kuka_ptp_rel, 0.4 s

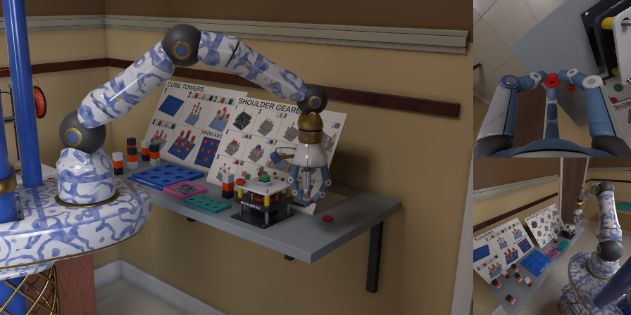R joints 35 44 13 76 -11 61 -72, 558 -255 96, 0 0 -100, 62 79 0, 21, tips 0 -18 145, 16 9 145, -16 9 145. Torso joints 498. Base. Camera -137 -1352 583, 40 87 -28, 91 -41 0

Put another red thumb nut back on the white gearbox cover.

PTP_REL {A1 6.39, A2 -6.67, A3 10.99, A4 9.83, A5 -6.28, A6 -0.79, A7 -38.35}
GRIP(6.1)
